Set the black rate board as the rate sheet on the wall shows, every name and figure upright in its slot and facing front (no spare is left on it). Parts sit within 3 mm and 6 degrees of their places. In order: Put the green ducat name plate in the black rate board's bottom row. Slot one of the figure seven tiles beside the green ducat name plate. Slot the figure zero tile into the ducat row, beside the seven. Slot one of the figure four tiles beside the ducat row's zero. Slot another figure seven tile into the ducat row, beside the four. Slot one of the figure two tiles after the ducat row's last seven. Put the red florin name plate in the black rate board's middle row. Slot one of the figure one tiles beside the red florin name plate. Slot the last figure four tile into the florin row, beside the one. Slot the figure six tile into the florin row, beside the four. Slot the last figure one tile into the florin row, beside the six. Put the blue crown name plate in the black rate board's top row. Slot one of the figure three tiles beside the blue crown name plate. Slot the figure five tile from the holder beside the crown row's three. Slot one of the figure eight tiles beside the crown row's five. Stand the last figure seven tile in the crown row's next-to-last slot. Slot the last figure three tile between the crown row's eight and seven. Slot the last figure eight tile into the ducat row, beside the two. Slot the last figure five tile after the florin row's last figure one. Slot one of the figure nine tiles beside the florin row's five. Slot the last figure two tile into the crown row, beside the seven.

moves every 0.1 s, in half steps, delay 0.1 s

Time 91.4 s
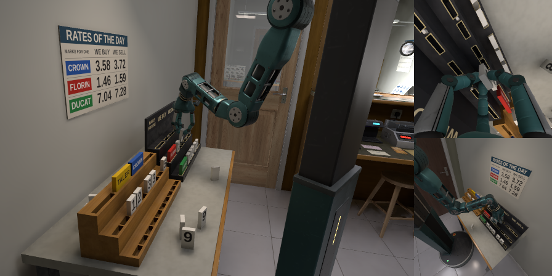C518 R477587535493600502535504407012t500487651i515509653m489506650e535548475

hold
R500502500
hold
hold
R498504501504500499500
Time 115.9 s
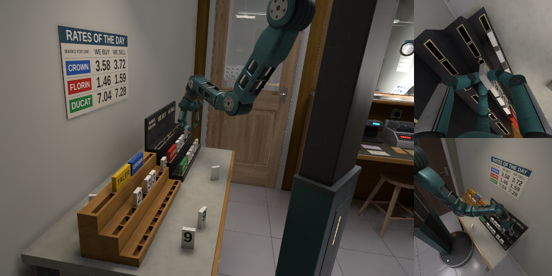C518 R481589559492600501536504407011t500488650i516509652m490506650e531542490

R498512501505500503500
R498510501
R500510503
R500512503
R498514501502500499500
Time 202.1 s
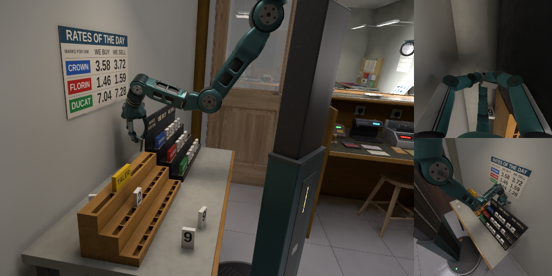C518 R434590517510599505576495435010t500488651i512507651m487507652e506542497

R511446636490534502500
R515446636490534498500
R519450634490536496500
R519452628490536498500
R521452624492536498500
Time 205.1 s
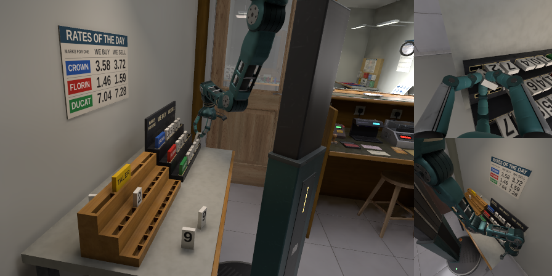C518 R500603580475592469443461427010t500489651i512507652m488507651e533547525

R500500514510474496500i489497494
R496500508514464494500i489497495m511494494
R494498504516458492500i490497495
R490498500518454490500i490497495
R490498496520452490500i490497495m511494494
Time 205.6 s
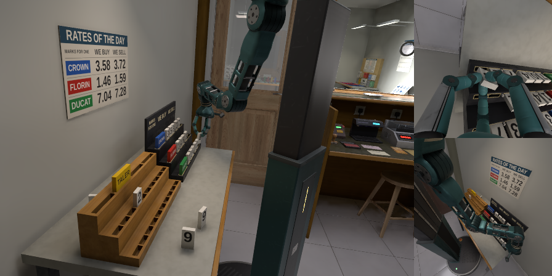C518 R500603582489596474464472411009t500489651i512507651m488507651e532547525

R492498494518456492500i489497495
R496498494512466494500t500503499i489497495
R498500496508478496500i489497495
Ri489497495
Ri489497495
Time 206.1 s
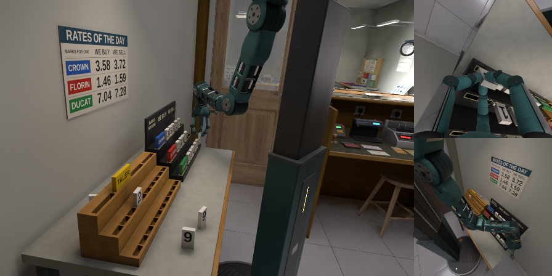C518 R499603581502599484492484402009t500489651i512507651m488507651e533549519

Ri489497495m512494494
Ri489497495m512494494
R500500500500504506500i489497495m512494494
R502502502502508514500i489497495m511494494
R502506502502508514500i489497495
R502508502i489497495m512494494
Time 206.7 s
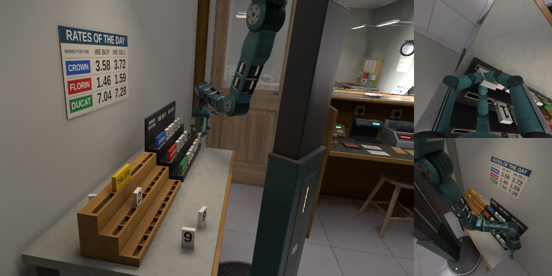C518 R499604582496599485490485402009t500489651i512507652m488507652e534549518

R500510500500502502500i489497495m512494494
R498512502i489497495m512494494
R498514502i489497495m512495494
R498514500500500502500i489497495m511495494
R498514500i489497495m512495494
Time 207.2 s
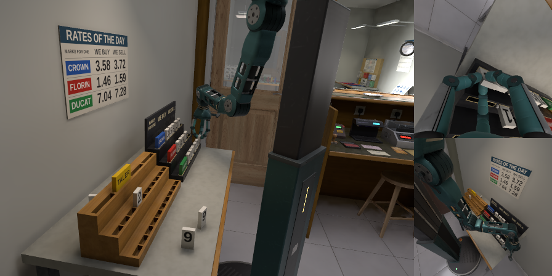C518 R499607582494599485488485402009t500489651i512507652m488507652e535550517

R498512500502500502500i489497495m512495493
R496510502502500506500i489497495m512495493
R498510500502500514500i489498495m511495494
R500508500502500514500i489498495m511495494
Ri489498495m511495493
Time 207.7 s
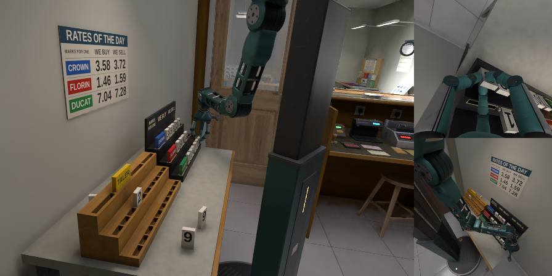C518 R498609582487598487489485402009t500489651i512507651m488507652e536550516

Ri489498496m511495494
Ri490498496m511495494
Ri490498496m512495494
R500502500t500501499i495499498m506497497
R502500498t500499500i499500500m501500500
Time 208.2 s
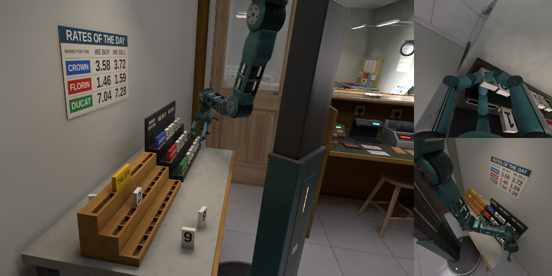C518 R498609582485598487490486402009t500489651i512507651m488507652e537550515

R504498498i501500500m499500500
R504498500t500498500i501501500m499501500
R502486500t500498500i502501500m499501499
R500466498t500497500i503501500m498501499
R498442496t500490501i508504501m493504500
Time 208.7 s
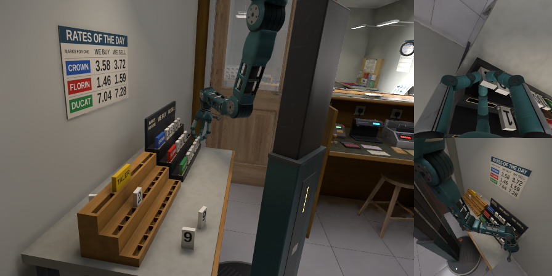C518 R498607582485598487490485402014t500486651i514508651m485509652e537551515

R494424496t500490501
R482406492500496502500t500492501
R466390485502494502500
R447386473502492504500i501501500
R433392460502492504500
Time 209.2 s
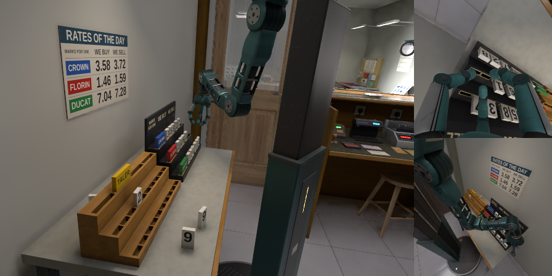C518 R494584580484598489492487401032t500476652i521512652m478512652e535550517

R419402452504490504500
R409412448504488506500
R403426444502488506500
R399438436502488506500
R394452430502486506500
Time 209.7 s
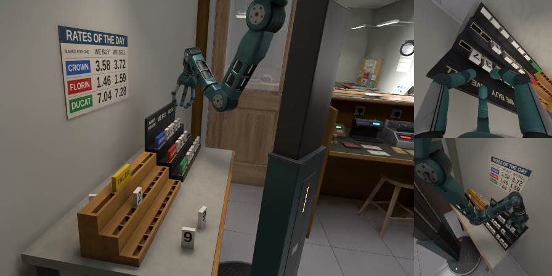C518 R471561566481598491502491400033t500475652i521512652m478513652e522546520

R394466424502486506500
R396480416504486508500
R398494410504484508500
R406510404504482508500
R414524398502482508500
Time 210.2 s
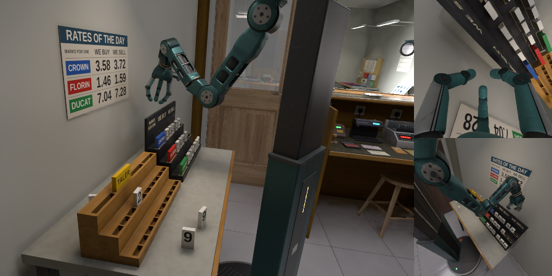C518 R444555545477597492516495401033t500475652i521512652m478513652e508541514

R428536394502480508500
R442548391502478508500
R455554389502476508500
R465556385502476508500
R473554383502474506500
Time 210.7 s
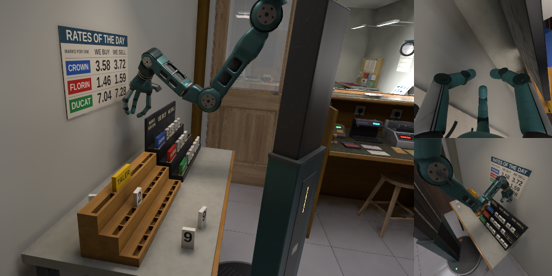C518 R427566517473596489535500406033t500475652i521512652m478513652e506543501

R481556376504472506500
R487554374504470506500
R493554376504468504500
R495550378504466502500
R495548378506464500500
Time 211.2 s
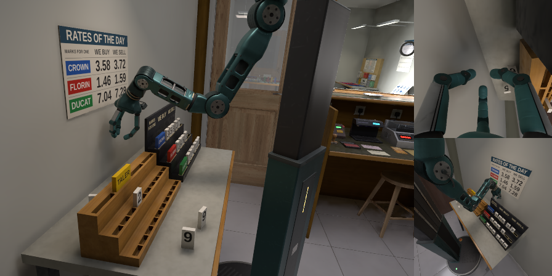C518 R423580484473595486558505419033t500475652i521512652m478513652e511545490

R495546376506462500500
R495546372506462498500
R493544370506462498500
R493542370506460498500
R493542380506462498500
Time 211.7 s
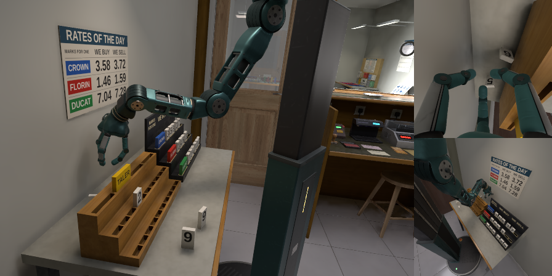C518 R422593451480597484582508444033t500475652i521512652m478513652e509542479

R492544392504468498500
R494544418502476498500
R499540452502486500500
R502528482500492500500
R500512496
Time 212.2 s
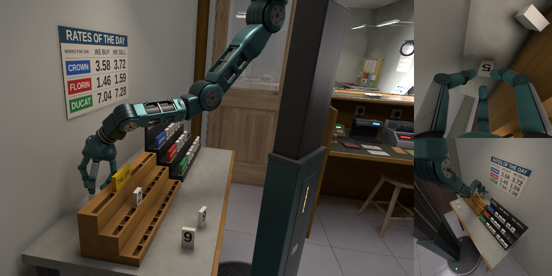C518 R421604429485598484593508464033t500475652i521512652m478513652e501534467

hold
hold
hold
R500518502500502500500
R500534504
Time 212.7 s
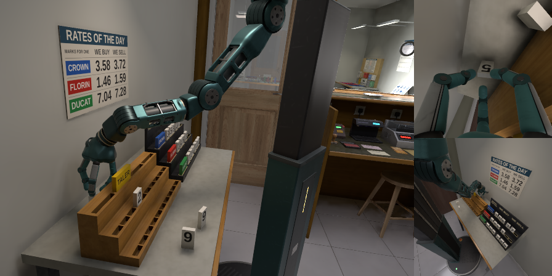C518 R421605429485597483593508465033t500475652i521512652m478513652e501533466

R500536504502502502500
R498524502500502502500
R500512500
hold
R500500500
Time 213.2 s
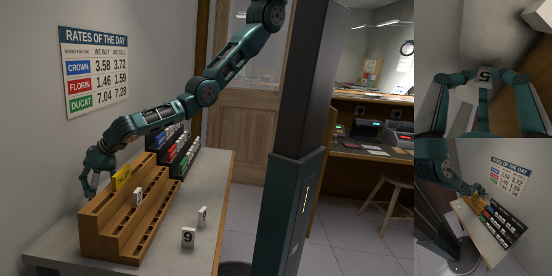C518 R421611430484597483593509463033t500475652i521512652m478513652e498531465

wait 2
Rt500502500i498499500m502499500
Rt500508500i493496500m507496500
Rt500512500i490494500m510494500
Rt500506500i495497500m505497500
Rt500503498i495497497m505497497
Rt500505497i492496495m510494494
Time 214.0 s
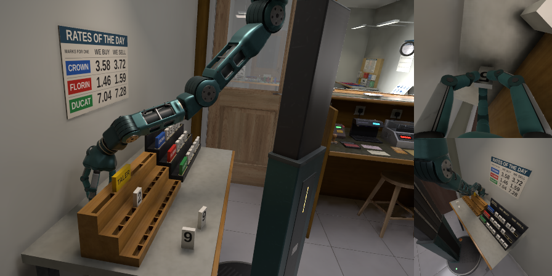C518 R421611430484597483593509463017t500485653i514508653m484509653e498530465

R500498502t500507496i491495494m512493493
R500482502i491495496m511494495
R500466504500502500500
R500452520498508500500
R503444546496516498500
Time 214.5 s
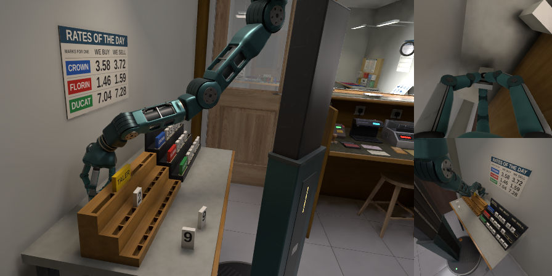C518 R421608430484597484592509463012t500487650i511506650m485509652e500532466

R504436584494526498500
R505432612494532498500
R503436626492536498500
R499442626492538500500
R499446628492540500500
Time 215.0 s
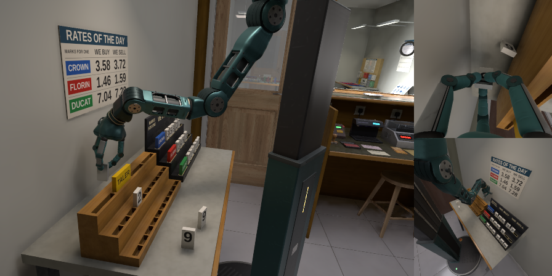C518 R422592452481597482581505442012t500487650i510506651m484509652e508541478

R501446628492540502500
R509442628492542506500
R515440626494542508500
R521436624494542508500
R523434622494544508500
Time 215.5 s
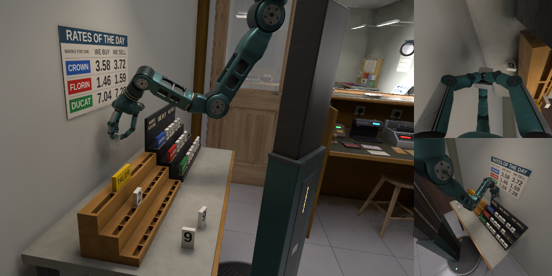C518 R423577485470594483555503417012t500487650i510506651m484509652e511545489

R519434620494548508500
R515436618494550508500
R517438620496550508500
R527442619498550508500
R543442615504550508500
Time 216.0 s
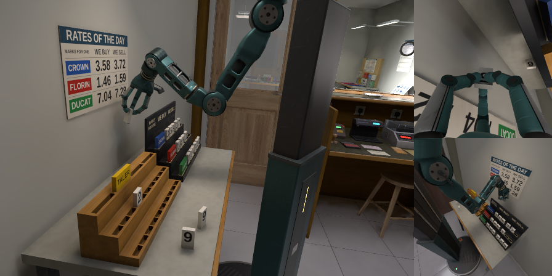C518 R428560516458590493517500401012t500487650i510506651m484509652e510545498

R559444611508548506500
R576452600512544504500
R592460592514542504500
R604476584514542500500i494497496
R610490580510540496500
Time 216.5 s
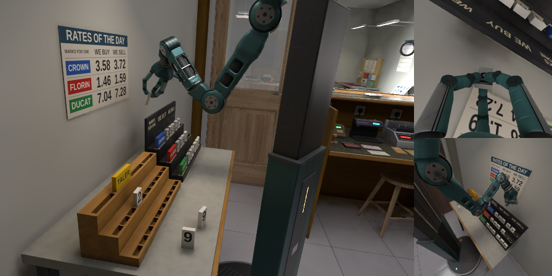C518 R445547544454587517476506403012t500487650i510506650m484509652e511545505

R610514574504536492500
R608538566498534488500
R597564558492530484500
R587584550486526482500
R573602542484522482500
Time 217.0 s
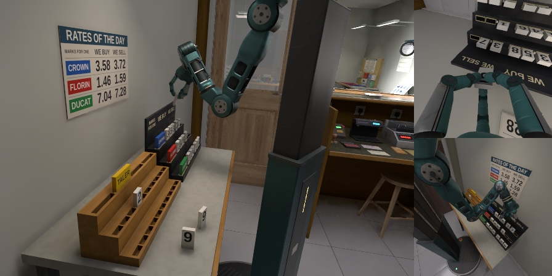C518 R473553563468590530447510416012t500488650i510506650m484509652e523549508

R561612535484518486500
R539618523486514490500
R518616514490510494500
R504592504494504496500
R500560500
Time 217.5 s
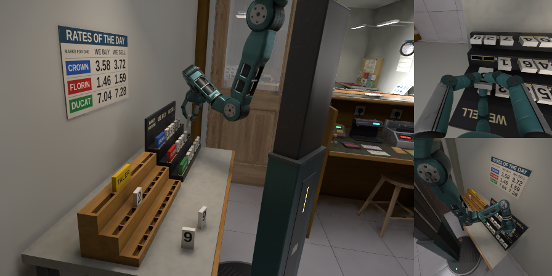C518 R486582570482596521436505423011t500488650i510506650m484509652e533551507

R498526498
R498508498
hold
hold
hold
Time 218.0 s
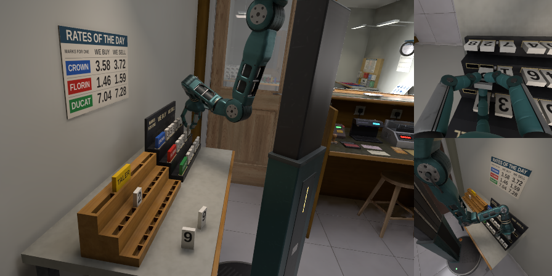C518 R486590570483596520436505423011t500488650i510506650m484509652e535552506

hold
R502506504500496508500
R504512506498494514500
R506514504498494512500
R502510502
R498512500
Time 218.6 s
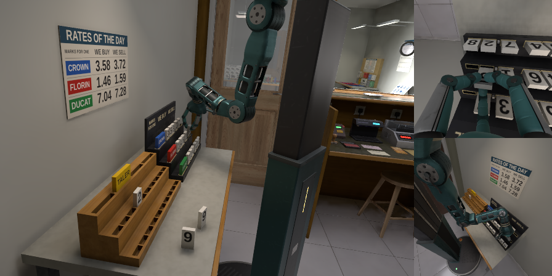C518 R487592571476595518439500421011t500488650i510506650m484509652e538552504

R496514502
R496516502
R496516500500500498500
R496516500500500496500
R496518500
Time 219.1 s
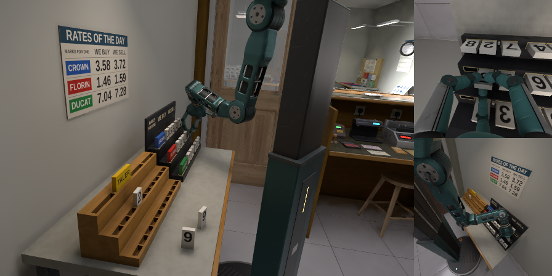C518 R486596571476595518439500421011t500488650i510506650m484509653e538553504

R496512500
hold
Rt500502499
R500506500
Ri495497498
R500504500t500498500i499499499m508496495
Rt500491502i506504502m500500498
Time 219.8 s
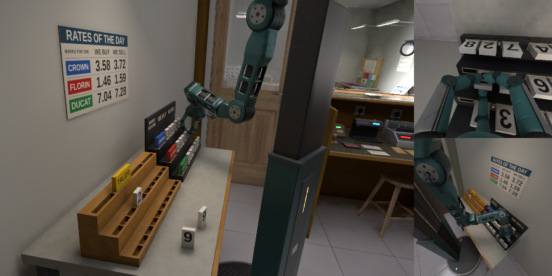C518 R485597571477596519439501421011t500489649i510506649m484509653e537552504

R500502500t500487503i511507503m495503500
R500494500t500488503i512507503m495503501
R500476500t500494501m495503501
R498454500m498501500
R496434496500500504500i501500500
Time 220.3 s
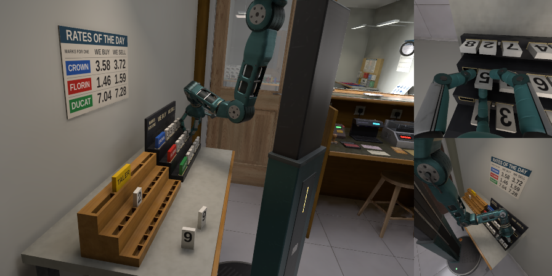C518 R485596571477596518439501421032t500475652i521512652m479512653e537552505

R488418486500498508500
R471410461500494516500
R455408435501490524500
R446416415499488530500
R440426405499486534500
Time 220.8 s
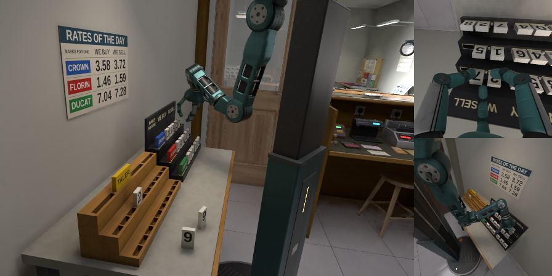C518 R479575564466592518442495419034t500475652i522513652m478512652e535552504

R432438398497486534500
R426448394495486532500
R427456388495484530500
R429464384495484528500
R431472380491486526500
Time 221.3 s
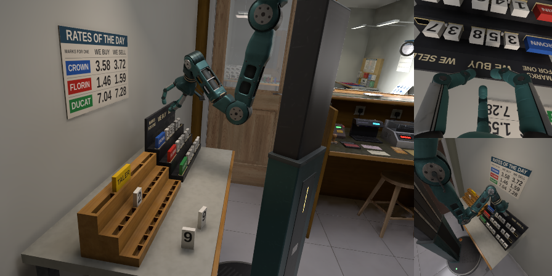C518 R461558537440579511456479413034t500475652i522513652m478512652e535552500

R433478379489488526500
R439486377487490524500
R443494375484492520500
R445502373482496516500
R449508371480498514500
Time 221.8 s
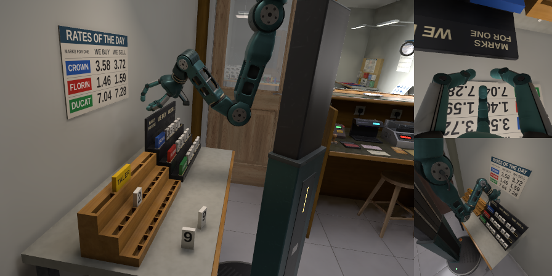C518 R445553505424565498470463412034t500475652i522513652m478512652e533552494

R463518367476500513500
R479530362474502509500
R501544366472506505500
R519554372470508503500
R539564383470512499500
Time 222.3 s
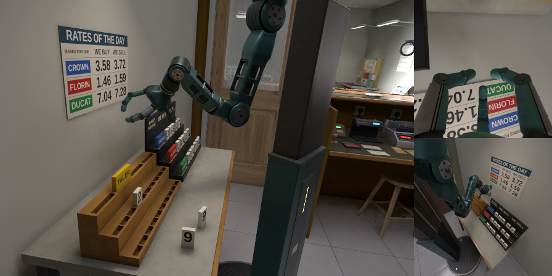C518 R437558470418556488473443422034t500475652i522513652m478512652e530551487

R554572393470514493500
R564578401472516489500
R566580404472520487500
R568582402474522485500
R566580400478524483500
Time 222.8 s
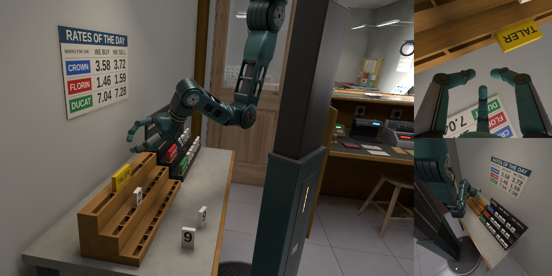C518 R450576443419557486460428444034t500475652i522513652m478512652e535552484

R566576398481524476500
R566572398485522472500
R572570402491520466500
R580566406497518460500
R588556406505512450500
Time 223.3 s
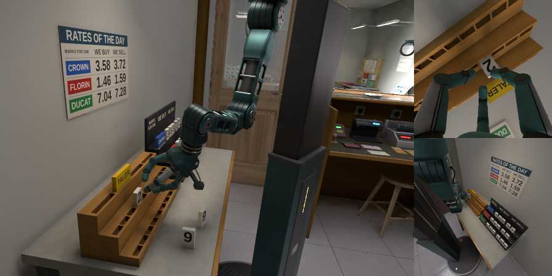C518 R468595417429570493436432465034t500475652i522513652m478512652e532548470

R590542408509508442500
R584520424511502438500
R573504446509498442500
R551498473505494454500
R530500491501492468500
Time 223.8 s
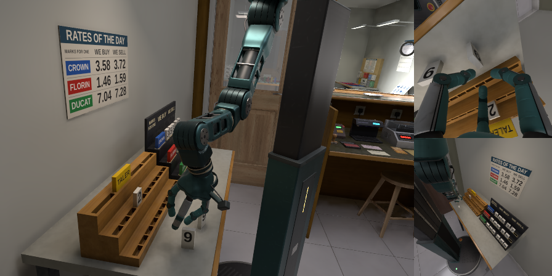C518 R491604396469595503410471466034t500475652i522513652m478512652e523534447

R514500502
R506500502498498494500
hold
hold
R500518502
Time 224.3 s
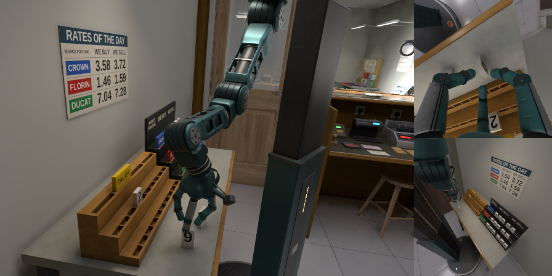C518 R495605395483598502409485463034t500475652i522513652m478512652e520531444

R502534504
R504536502
R504528498500498500500
hold
R502504500
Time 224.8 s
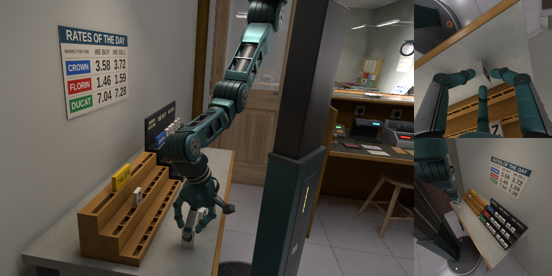C518 R496611396483598502409485462034t500475652i522513652m478512652e519529442

hold
hold
hold
hold
Rt500505500i495497500m504497500
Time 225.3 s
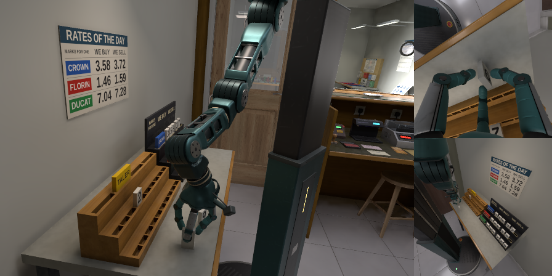C518 R496612396483598502409485462034t500475652i522513652m478512652e519529442

Rt500510500i491495500m509495500
Rt500511500i490494500m510494500
Rt500501500i497498499m503498499
Rt500503498i493496496m506497497
Rt500506496i489494493m509495494
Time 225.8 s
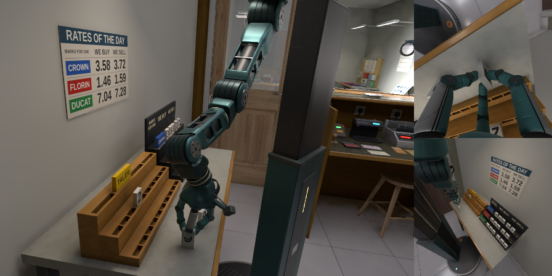C518 R496612396483598502409485462018t500483652i516509653m486508652e519529442

R500494498t500507497m509495495
R500480498498500502500
R488470496494498510500
R466466497487494522500
R440460497479488532500
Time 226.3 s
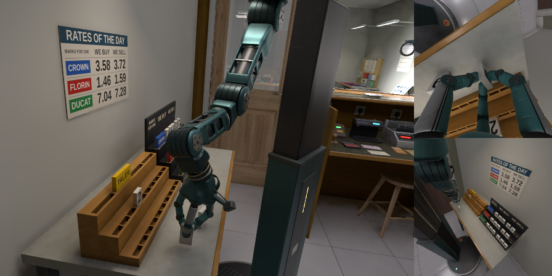C518 R494607395478598499410479461013t500486651i515509652m489507650e521532445

R420448504473482543500
R404434514473476547500
R393422524475476547500
R391416532481474544500
R395418540485474542500
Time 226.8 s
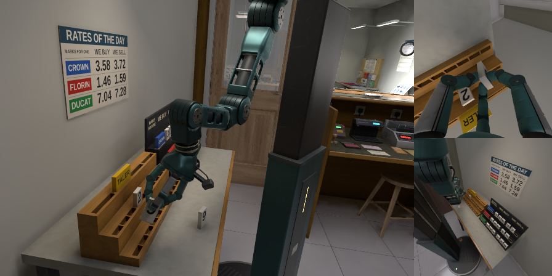C518 R470591397447580471433440456013t500486651i515509652m489506650e525542459

R399426546491474538500
R395432548497472534500
R393434556503470530500
R394434570507470526500
R400436582511470524500
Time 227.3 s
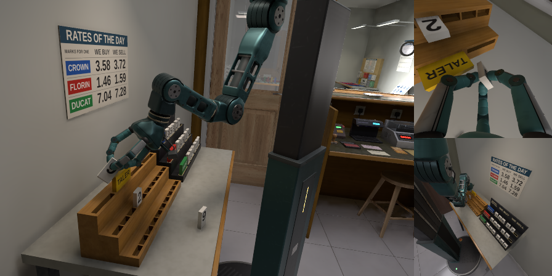C518 R442571410436560452467423446013t500486651i515509652m489506650e521545469

R408440590512468522500
R418444602514468520500
R431446614516468518500
R445450625516466516500
R457454635518466514500
